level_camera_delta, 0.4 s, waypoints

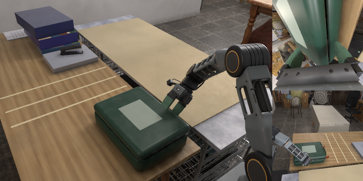R 175 685 805, -57 71 -42, 57 71 42, 94. Camera 805, 2 59 81, 100 -3 0

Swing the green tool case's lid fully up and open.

R484500488
